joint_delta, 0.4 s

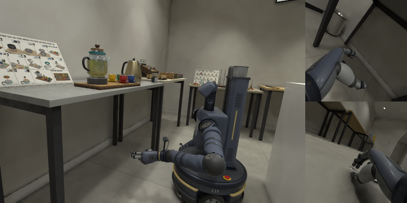R joints -19 32 4 52 -15 -107 155, -19 -640 24, -60 -46 -65, -68 -13 72, 16, tips 15 32 124, 23 62 125, 6 62 125, -10 40 66, -21 39 59. L joints 54 84 -87 136 152 47 6, 499 250 398, 66 -70 -26, -72 -69 1, 88, tips 15 5 124, 24 -98 126, 7 -99 125, -10 -40 66, -21 -39 59. Torso joints 77. Base. Camera 318 1240 931, 12 -98 -19, -99 -13 7

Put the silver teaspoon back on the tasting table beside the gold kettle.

R359508556694543557482504t500498500i500502500m500502500r500500500l500500500 L500500500500500500500501t500501501i500500500m500500501l500500500 B500500500
